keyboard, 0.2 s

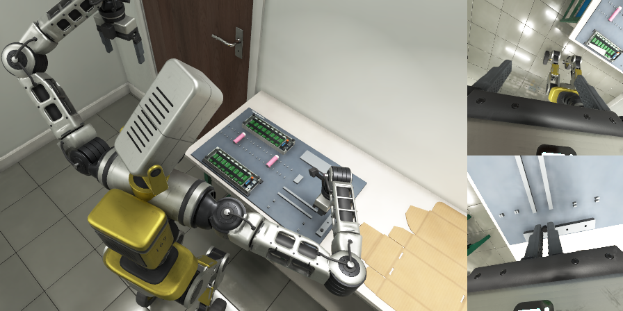R 320 1006 518, 0 100 0, 67 0 74, 10. L -324 628 854, 0 100 0, 90 0 -44, 110. Base. Camera 1076, 1 80 60, 100 -2 0

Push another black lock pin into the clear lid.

R> a37 r3 w29 x9
